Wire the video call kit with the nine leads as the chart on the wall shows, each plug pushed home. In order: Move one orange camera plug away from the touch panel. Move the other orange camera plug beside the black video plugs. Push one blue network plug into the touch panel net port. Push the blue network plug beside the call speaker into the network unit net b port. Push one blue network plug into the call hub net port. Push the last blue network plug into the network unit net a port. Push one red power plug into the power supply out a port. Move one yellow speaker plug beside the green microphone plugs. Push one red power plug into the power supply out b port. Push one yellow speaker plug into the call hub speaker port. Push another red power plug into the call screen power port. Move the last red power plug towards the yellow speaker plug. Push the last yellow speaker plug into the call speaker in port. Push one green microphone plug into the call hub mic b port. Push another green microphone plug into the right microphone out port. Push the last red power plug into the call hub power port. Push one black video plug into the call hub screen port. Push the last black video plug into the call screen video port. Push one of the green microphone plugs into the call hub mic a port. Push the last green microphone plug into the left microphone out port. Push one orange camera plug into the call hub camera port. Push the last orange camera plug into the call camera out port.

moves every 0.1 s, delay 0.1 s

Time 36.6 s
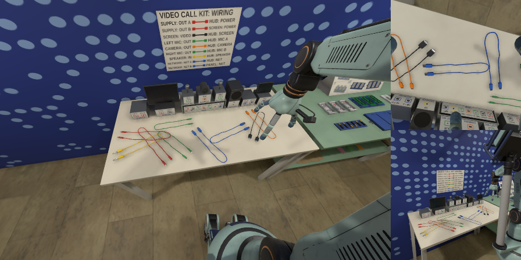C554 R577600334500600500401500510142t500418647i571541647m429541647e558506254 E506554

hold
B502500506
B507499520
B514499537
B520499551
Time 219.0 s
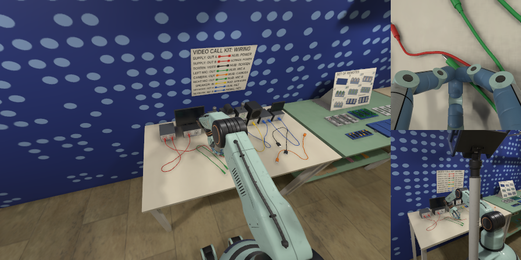C544 R545675380551578462438563546000t500491643i506503642m494503642e531579332 E486544

R500505500t500495503i507505505m495504504
R501504499i509508506
Rt500497502i510510507
Ri511512508
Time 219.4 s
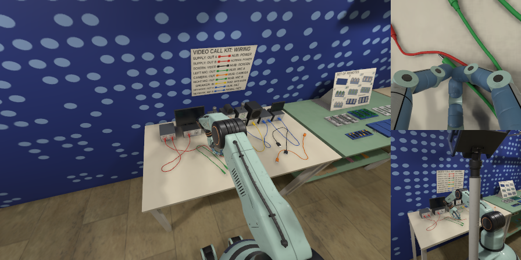C544 R545676381551578463438563547005t500486647i506500641m490506646e531581333 E486544

Ri513513509
Ri496501501m509495497
Ri492499497m515492491
Ri485496490m514492491
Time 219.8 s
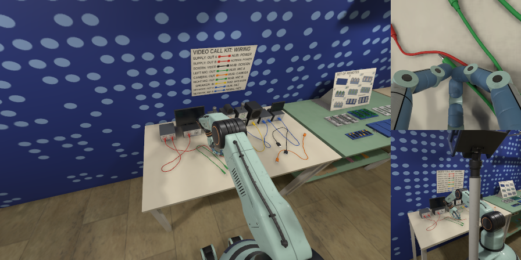C544 R545676381551578463438563547002t500486647i504499642m492504645e531581333 E486544

Ri487497490m514493490
hold
hold
Rm513495491
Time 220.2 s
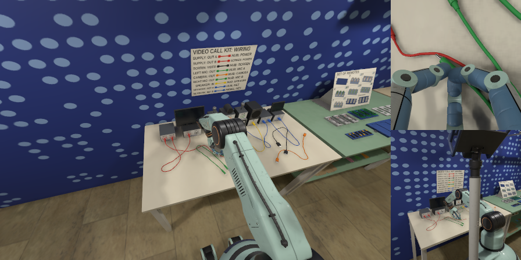C544 R545677380551578462438563546001t500485647i503497640m494502643e531581333 E486544

hold
hold
hold
hold
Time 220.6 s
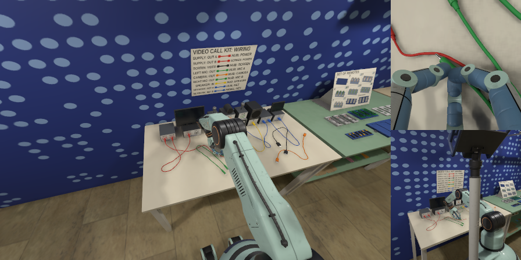C544 R545677380551578462438563546001t500485647i503497640m494501643e531581333 E486544

hold
hold
hold
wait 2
R500494500t500497500i513511507m490508504
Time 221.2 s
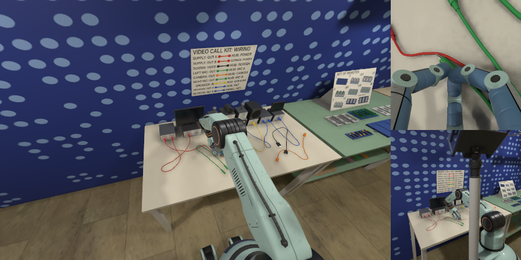C544 R545677380551578462438563546001t500485647i503497640m494501643e531581333 E486544

R499486501
R496474508m491506503
R494467515500499500500i506506502
R496477512t500500499
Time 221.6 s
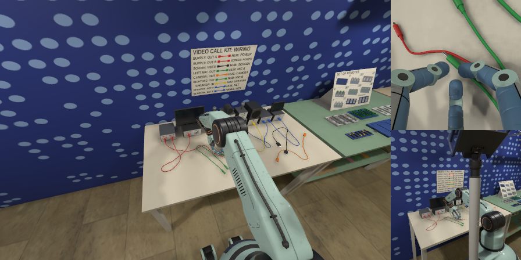C544 R545671382551578463438563547017t500482647i514506646m486508646e531578332 E486544

R499493503i500502500
hold
hold
R506505493503500504500t500504500i497498500m505498500
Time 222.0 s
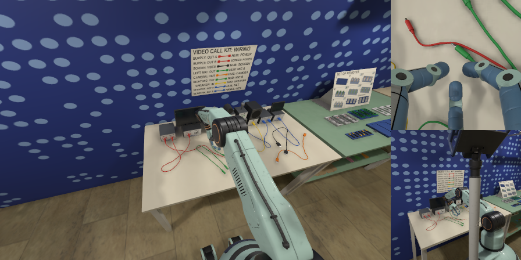C544 R544665385551578463437563546020t500482646i515509646m484509647e530578332 E486544

R512509486506499508500
R515510481507498510500t500504500i496498500m505498500
R513511482506498510500t500504500i496498500m505497499
R508514489504499507500t500504500i496498500m504497500
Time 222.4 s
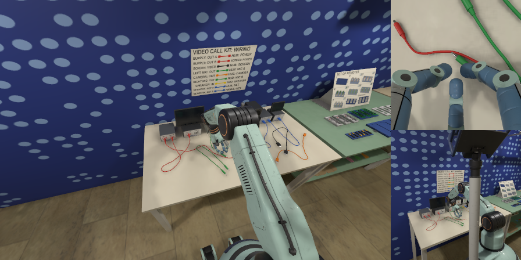C544 R548669379542586471430551549011t500486646i512507646m489507647e534565329 E486544

R502516497t500504500i496498500m504497500
R500514501t500504500i496497500m504497500
R500510502t500504500i496497500m505497500
R503505504t500504500i499500500m501500500
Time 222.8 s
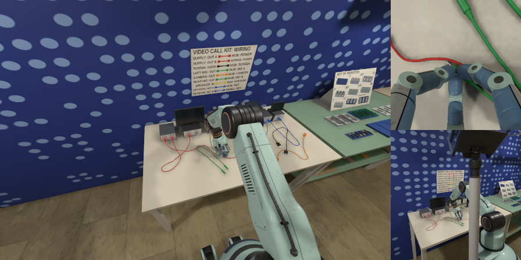C544 R549675377539588473428547550002t500491646i509504647m492503647e537563328 E486544

R506502507i498500499m502500499
R509502511t500507496i489496494m510496494
R510502514t500515491i479490486m521489485
R511501515t500523484i469485475m530483474
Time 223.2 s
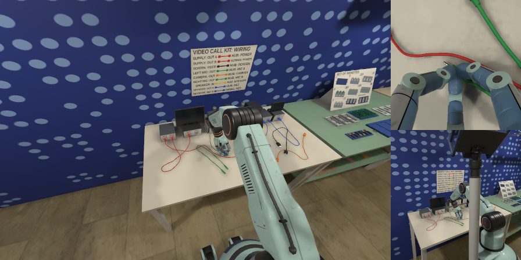C544 R552675381539588473427547550000t500493646i509502647m493503647e538566330 E486544

R510501514t500523483i467484472m532482471
R509501512t500520486i470486476m530484475
R507500509t500517489i472488479m528485478
R504500506t500514491i475489482m525487481
